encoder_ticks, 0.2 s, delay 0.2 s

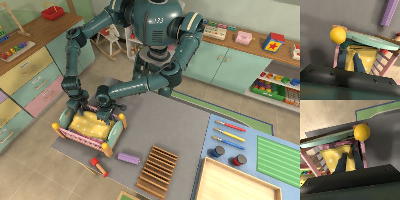R joints 77 21 -86 64 76 -79 -56, 592 -131 109, 11 1 -99, -98 -16 -11, 22. L joints 87 8 -106 63 -91 71 -24, 564 31 109, 11 1 -99, 98 17 11, 22. Torso joints 446. Base. Camera 806 393 846, -52 -27 -81, -50 86 4
2920,2287,1066,2773,2907,1153,1411,22,3033,2138,845,2762,1010,2859,1775,22,446,0,0,2048

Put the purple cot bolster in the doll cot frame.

2953,2306,1085,2817,2920,1106,1428,28,3075,2157,863,2807,1027,2896,1791,30,446,0,0,2048
